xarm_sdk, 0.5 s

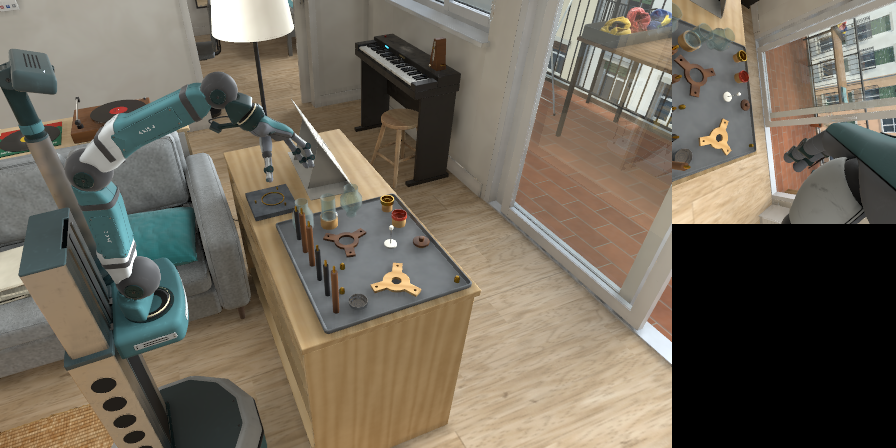R 477 -132 520, 10 -50 -86, 92 38 -12, 96, tips 15 -12 123, 21 106 124, 4 106 125. Base. Camera 236 -1058 1094, 28 74 -62, 92 -38 -4
arm.set_servo_cartesian([477.3, -132.3, 520.2, -171.9, 29.9, 116.6])
arm.set_gripper_position(850)
arm.move_thumb(15.1, -12.0, 123.1)
arm.move_index(21.2, 105.6, 124.2)
arm.move_middle(4.1, 106.2, 125.3)
base.move(0.0, 0.0, 0.0)

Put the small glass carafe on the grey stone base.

arm.set_servo_cartesian([477.2, -132.3, 520.2, -171.9, 30.0, 116.6])
arm.move_thumb(15.0, -11.9, 123.1)
arm.move_middle(4.0, 106.1, 125.3)
base.move(28.1, 1.4, 5.3)
